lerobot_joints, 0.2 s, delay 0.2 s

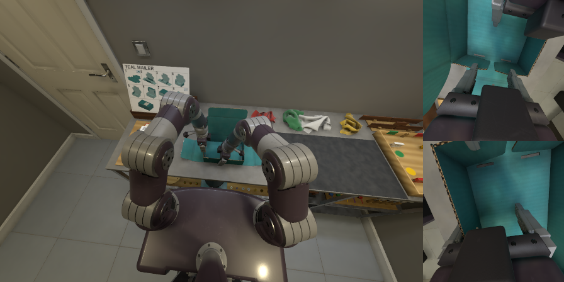R joints -19 41 60 59 46 19 -116, 418 -6 16, 2 26 -97, 100 2 3, 93. L joints -11 37 44 75 7 23 -84, 455 98 85, 2 -5 -100, -100 -2 -2, 69. Torso joints 787. Base. Head 6 58. Camera 4 7 858, 53 6 -85, 10 -99 0
{"right_j1.pos": -19.2, "right_j2.pos": 41.4, "right_j3.pos": 59.7, "right_j4.pos": 59.2, "right_j5.pos": 46.4, "right_j6.pos": 19.4, "right_j7.pos": -116.1, "right_grip.pos": 99, "left_j1.pos": -11.4, "left_j2.pos": 36.7, "left_j3.pos": 44.1, "left_j4.pos": 74.6, "left_j5.pos": 6.6, "left_j6.pos": 23.2, "left_j7.pos": -83.7, "left_grip.pos": 73, "t1.pos": 786.7, "forward.pos": 0.0, "left.pos": 0.0, "turn_left.pos": 0.0, "pan.pos": 5.9, "tilt.pos": 57.9}

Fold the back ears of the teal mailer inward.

{"right_j1.pos": -18.9, "right_j2.pos": 40.9, "right_j3.pos": 57.6, "right_j4.pos": 61.2, "right_j5.pos": 43.7, "right_j6.pos": 21.3, "right_j7.pos": -113.4, "right_grip.pos": 100, "left_j1.pos": -11.0, "left_j2.pos": 38.9, "left_j3.pos": 43.7, "left_j4.pos": 72.9, "left_j5.pos": 7.3, "left_j6.pos": 23.9, "left_j7.pos": -84.8, "left_grip.pos": 71, "t1.pos": 785.4, "forward.pos": 0.0, "left.pos": 0.1, "turn_left.pos": 0.0, "pan.pos": 5.9, "tilt.pos": 57.9}
